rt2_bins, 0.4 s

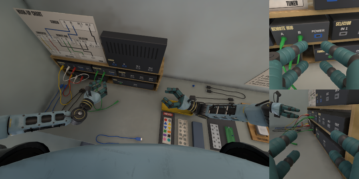R 407 -186 944, 41 91 9, 91 -41 0, 50, tips 19 -33 131, 19 33 131, -19 33 131, -19 -33 131. L 463 194 970, 92 -28 -26, -30 -95 -5, 18, tips 19 17 131, 19 -17 131, -19 -17 131, -19 17 131. Base. Head 0 60. Camera 119 0 1519, 49 0 -87, 0 -100 0

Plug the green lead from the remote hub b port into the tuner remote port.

0 128 128 128 128 128 128 140 128 128 128 128 128 128 128 128 128 128 128 128 111 116 100 127 136 84 214 128 128 128 128 128 128 128 128 127 128 128 128 128 128 128 128 128
